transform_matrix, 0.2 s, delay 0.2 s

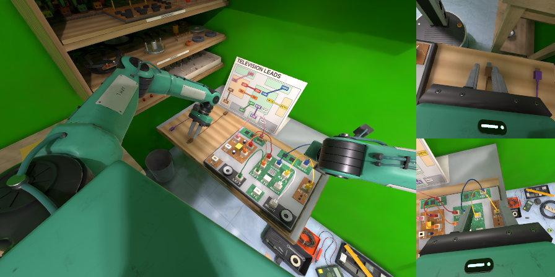R 565 -116 250, 63 -12 -77, -19 -98 0, 55. L 552 408 68, -65 11 -75, 18 98 -1, 27. Base. Head 32 50. Camera 122 43 702, 54 34 -77, 53 -85 0
right matrix: 0.754 -0.190 0.629 0.565 -0.144 -0.982 -0.124 -0.116 0.641 0.003 -0.767 0.250; gripper: 0.055
left matrix: -0.740 0.184 -0.647 0.552 0.148 0.983 0.110 0.408 0.656 -0.015 -0.755 0.068; gripper: 0.027
base: 0.000 0.000 0.000
head: 0.560 0.869

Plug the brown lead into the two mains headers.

right matrix: 0.753 -0.190 0.630 0.565 -0.145 -0.982 -0.123 -0.116 0.642 0.001 -0.767 0.250
left matrix: -0.607 0.191 -0.771 0.554 0.117 0.982 0.150 0.419 0.786 0.001 -0.618 0.051
head: 0.560 0.867
